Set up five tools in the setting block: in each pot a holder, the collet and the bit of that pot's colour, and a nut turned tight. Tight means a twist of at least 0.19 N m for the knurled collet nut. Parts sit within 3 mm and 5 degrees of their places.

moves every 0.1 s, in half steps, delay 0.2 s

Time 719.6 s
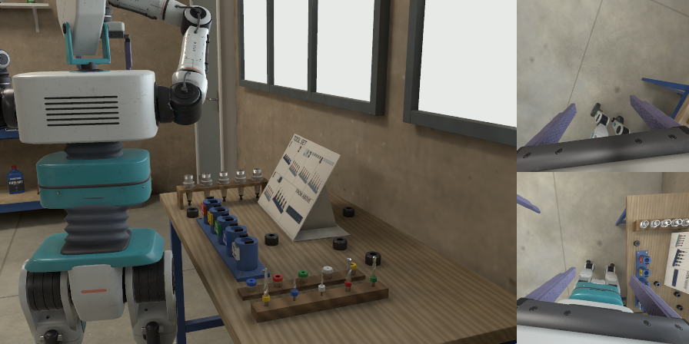C514 R386523644500600500599500515128e458480643 L295573662500600500566500575128e263528596

B518500500
hold
B501500497
B499500492
B500500485
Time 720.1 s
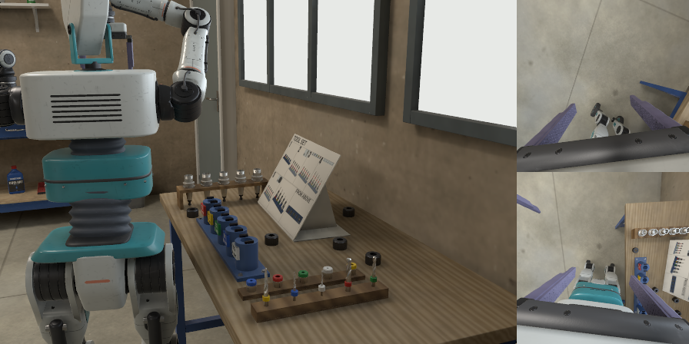C514 R385523655500600500599500514128e456480656 L293573673500600500567501575128e261528609

B501500478
L501500503 B501500472
B500500466
B500500459
L502500501 B500500453
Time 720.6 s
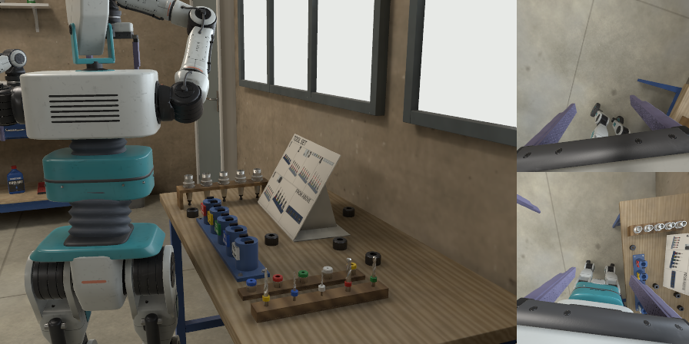C514 R391523655500600500600500507128e461480652 L301572681500600500572500569128e264528618

R502500501 B500500448
B500500444
B500500439
B500500434
B500500430
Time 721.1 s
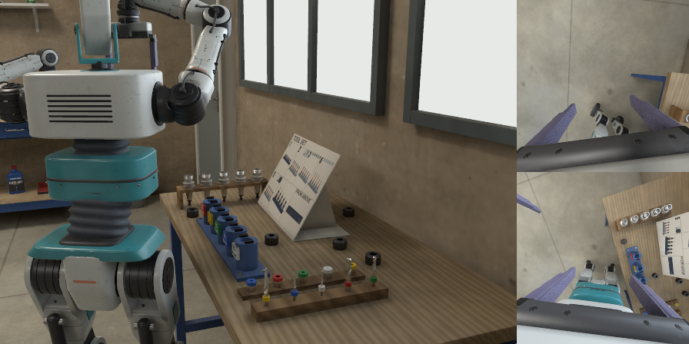C514 R406523654500600500599500487128e473480638 L323572697500600500584500554128e273528642

B500500427
B500500424
L502500500 B500500422
B500500420
B500500418
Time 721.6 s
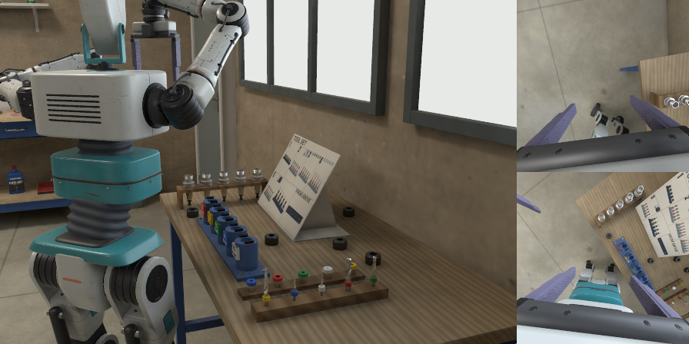C514 R427523648500600500591500460128e487480615 L359572713500600500596500528128e295528673

B500500418
B500500418
B500500418
B500500419
B500500421
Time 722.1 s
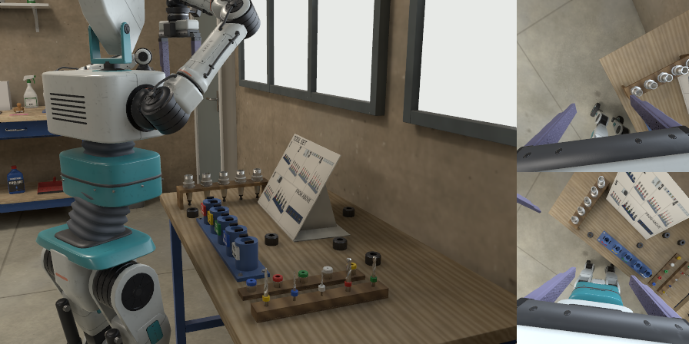C514 R447523635500600500574500433128e493480584 L403572717500600500600500496128e330528700

B500500423
B500500425
B500500428
B500500432
B500500436
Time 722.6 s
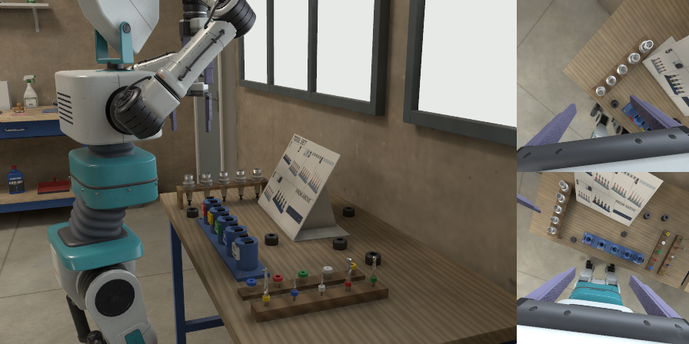C514 R461523617500600500551500414128e490480554 L444572709499600500594501467128e369528714

B500500441
L497500500 B500500446
B500500451
B500500456
B500500462
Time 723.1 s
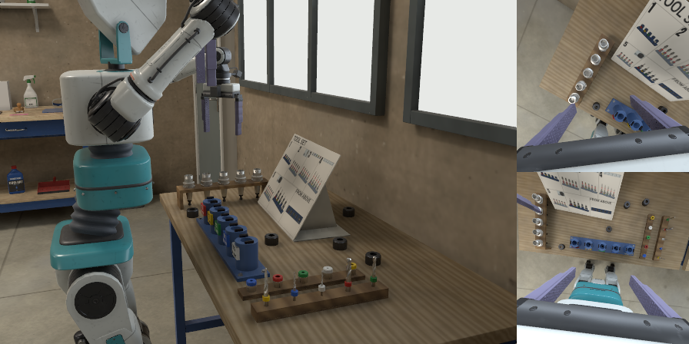C514 R468523601500600500529500404128e482480532 L473572694500600500584501446128e402528716

B500500468
L499500502 B500500475
B500500482
B500500488
R499500502 L499500502
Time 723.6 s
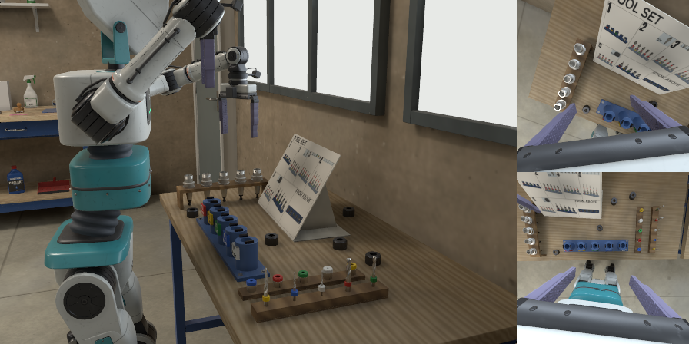C514 R471523591500600500517500401128e475480521 L486572683500600500576501436128e421528714

hold
hold
hold
hold
E496501
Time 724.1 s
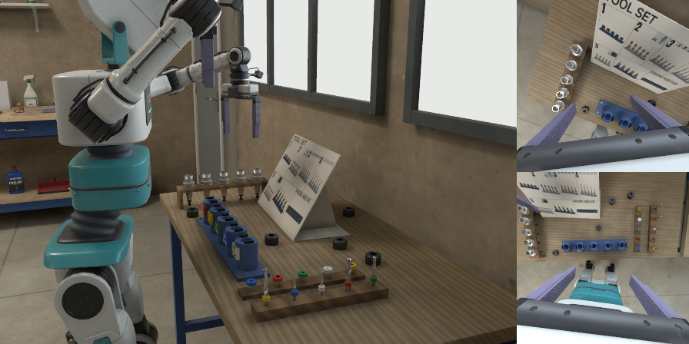C514 R471523590500600500516500401128e473480519 L488572682500600500576500434128e424528713

E480504
E463507
E457507
E469505
hold
hold
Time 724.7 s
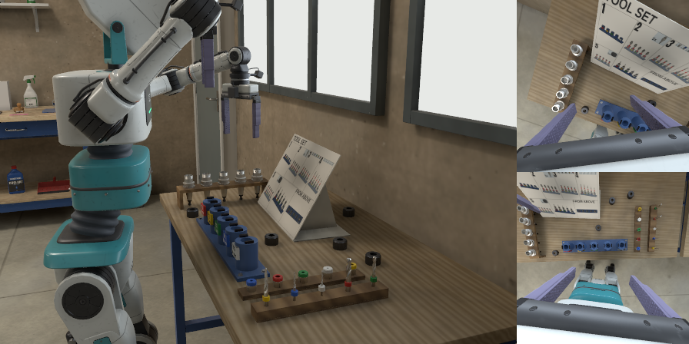C514 R471523590500600500516500401128e473480519 L488572682500600500576500434128e424528713

hold
hold
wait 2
R506512476500500500460e493494471 L477510512500512500460
R514526449500500500460e494500440 L454522523500524500460
R517536429500500500460e503516425 L436530530500526500460
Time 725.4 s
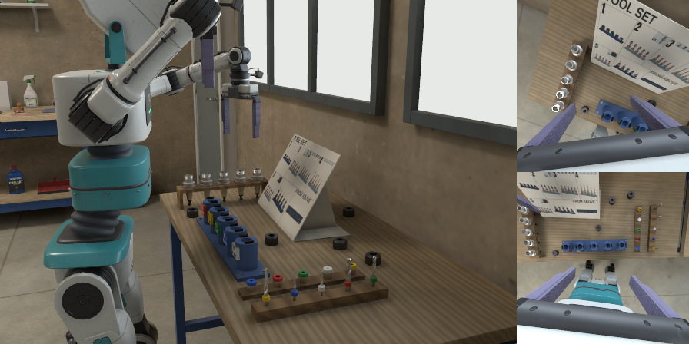C514 R471523590500600500516500401128e473480519 L487573682500600500575500433128e424528713

R521542419500500500460e507530416 L426534537500526500500
R525544415500500500480e506538415 L423538540499526502500
R523544414e500542417 L423540540499526502460
R523544414e495544419 L423538540500526500466
R523544414e491546423 L424540538500526500500
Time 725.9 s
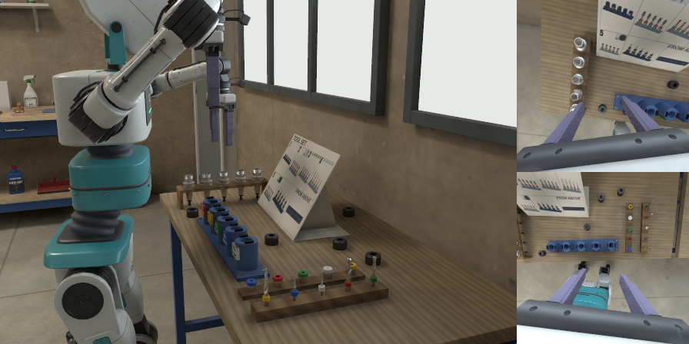C514 R477534569500600501516501401080e474486498 L468582692500600500555500417078e403532718

R523544414e484548425 L425542539501528503500
R523544414e478550427 L425544539501528503500
R523544414e472550430 L428550538500526500500
R523544416e468552435 L432552533500526500500
R523544416e464552440 L446554526500524500500
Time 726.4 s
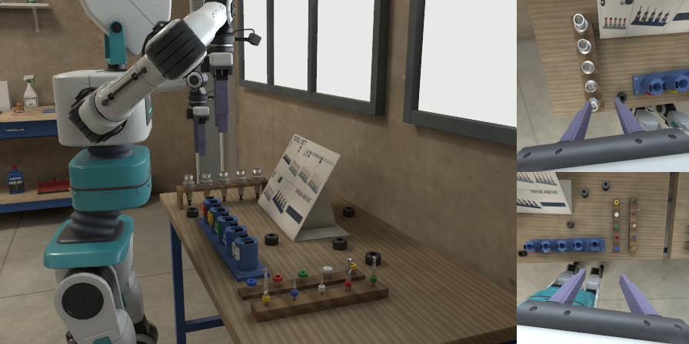C514 R483547545500600501516501401080e470500476 L447594703500600500532500405054e376534715

R525544415e459550444 L465552519500518500500
R525544415 L482542511502510501500
R523546414 L494528504
R523544414 L498514499
R523544414
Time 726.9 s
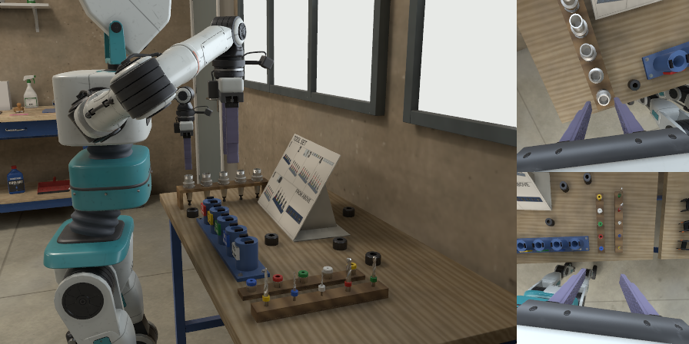C514 R490559521500600501516501401080e459514458 L437607708500600500515500401054e362533709

R523544414 L500500500
R523544416
R520538426
R518530440
R510516467
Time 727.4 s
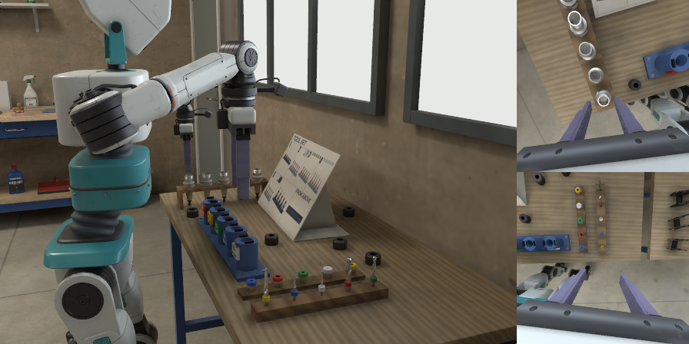C514 R496572497500600501516501401080e445527449 L437608708500600500516500401054e362533709

hold
R500500500
hold
L500504500
L501526498
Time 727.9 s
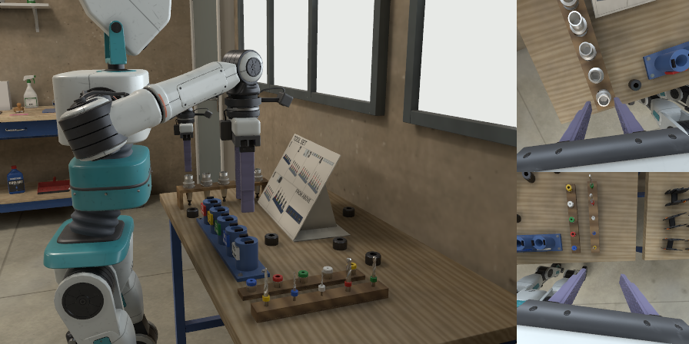C514 R498575491500600500516500401080e441530447 L437608708500600500516500401054e362533709

L503550497
L503550497
L501536498
L498522499500500500500
L500512500
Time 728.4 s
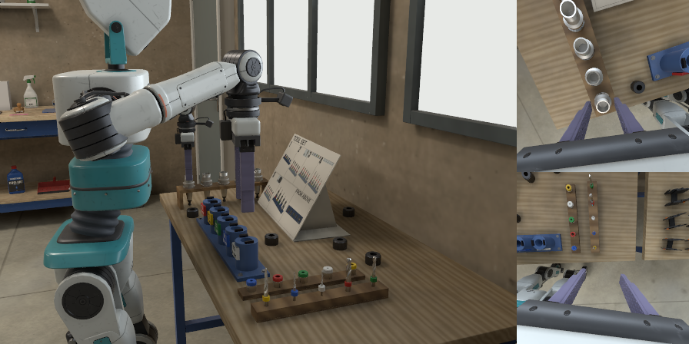C514 R498575491500600500516500401080e441530447 L437618708500600500516500401054e364532710

hold
L500502500
L500500500500500500460
L500500500500500500460
L500500500500500500460
L500500500500500500460
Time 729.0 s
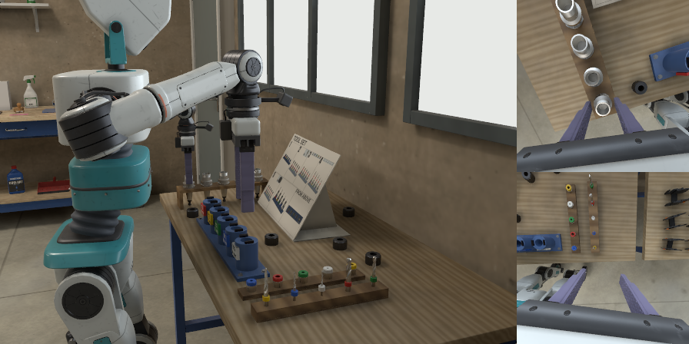C514 R498575491500600500516500401080e441530447 L437620708500600500516500401054e365532710

L500500500500500500468
hold
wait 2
L500470500e491506496
L500440500e482508492
L501414498500498500500
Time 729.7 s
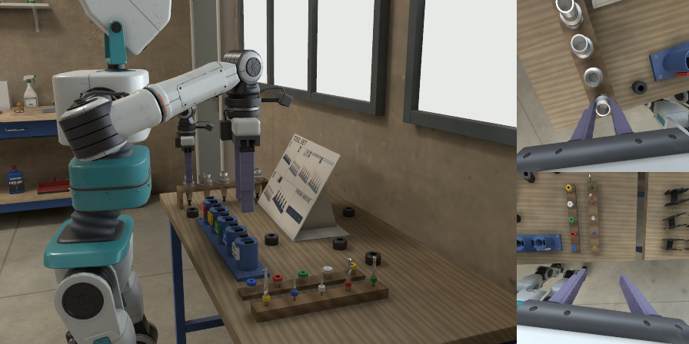C514 R498575491500600500516500401080e441530447 L437620708499600500516500401031e365532710

L502398495500496500500
L507396484500494500500
L513404471500494500500
L523418449500496500500
L530436428500496500500
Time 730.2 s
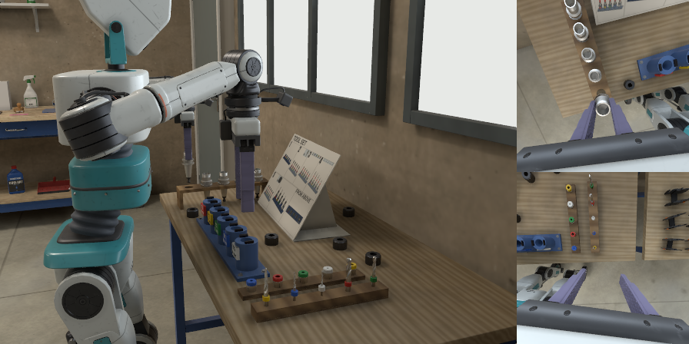C514 R498575491500600500516500401080e441530447 L438595705500600500519500402031e363533709

L534458414500494500500
L537478407498494499500
L539490404498496499500
L541494404498496499500
L539496404498494499500
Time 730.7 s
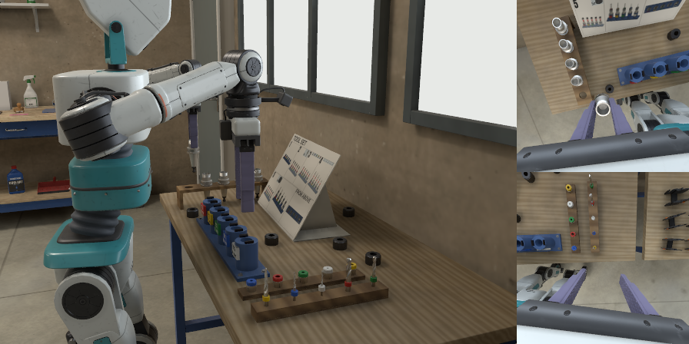C514 R498575491500600500516500401080e441530447 L447582684500600501524501403031e379533715

L539498404500494500500e619492499
L540498402500496500500e625486491
L542496403498496499500
L539498404498494499500
R500500500 L536498405498494499500
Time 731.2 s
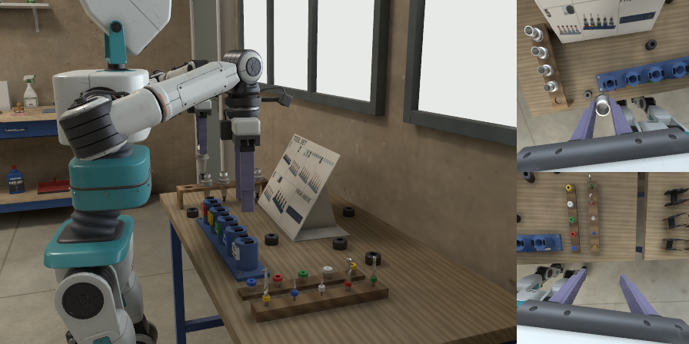C514 R498575491500600500516500401080e441529447 L458582657500600501528501404031e411531717

L539496404498494499500
L539496404498494499500
L539496404498496499500e594486428
L538496405498496499500e582482425
L540496406498494499500e574484419
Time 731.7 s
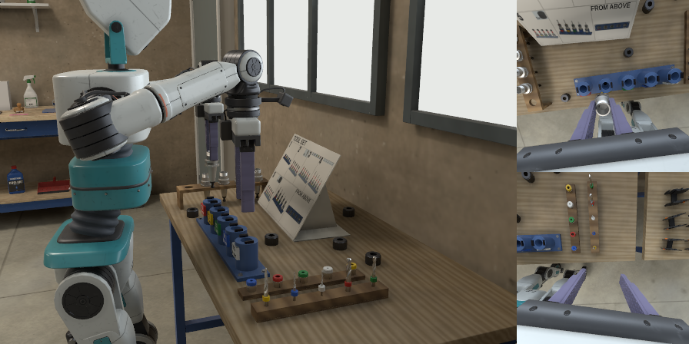C514 R498575491500600500516500401080e441529447 L468582630500600501534501406031e444529703

L541498404498494499500
L539496404498496499500
L538496405498496499500
L540496406499494497500
L541496404499494497500
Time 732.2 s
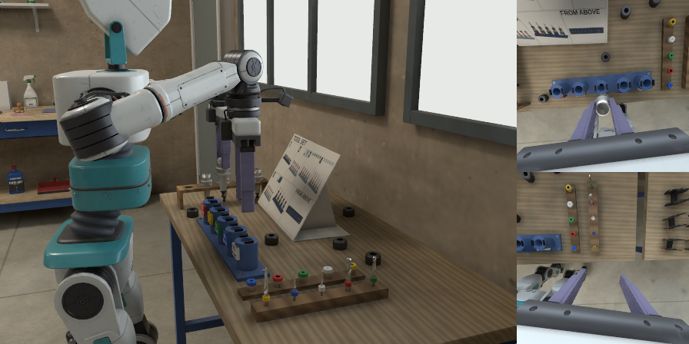C514 R498575491500600500516500401080e441530447 L479582604499600501538501407031e465525679

L541496404498496499500
L540500406498496499500
L539508408499494497500e513498412
L538518412e508502409
L531530431498496499500e503512429
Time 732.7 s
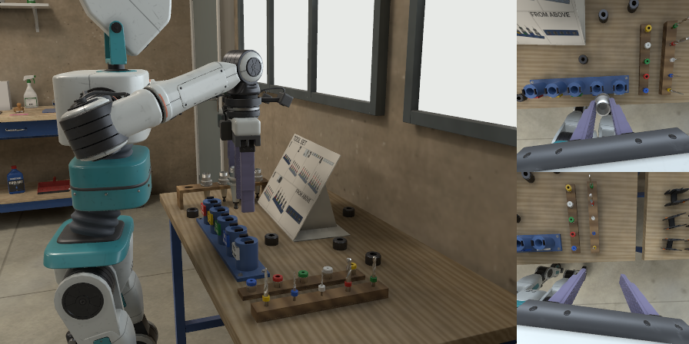C514 R498575491500600500516500401080e441530447 L490583577499600501543501410031e474524652

L522542455e502522457
L514536480e501520483
L504526495e501512498
L502512501
hold
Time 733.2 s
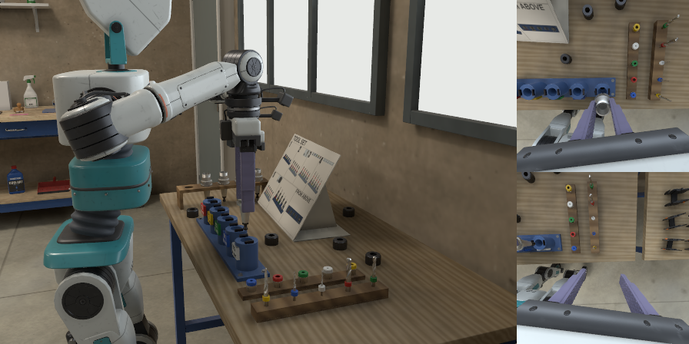C514 R498575491500600500516500401080e441530447 L496593563499600500545501411031e476528635

hold
hold
hold
L498532504
L499566506
L500576504500498500500
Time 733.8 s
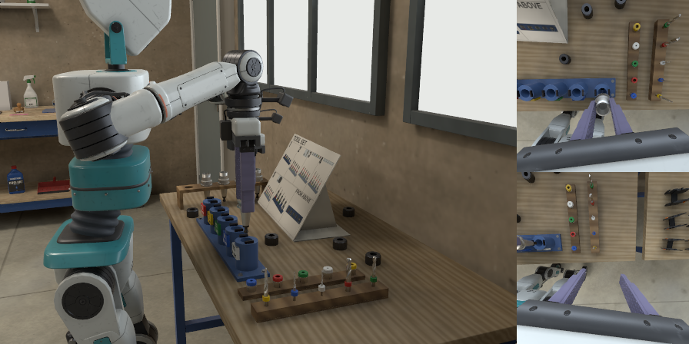C514 R498575491500600500516500401080e441530447 L496594564500600500545500411031e476529636

L502570501
L500556500
L498536499
L500520500
L500512500
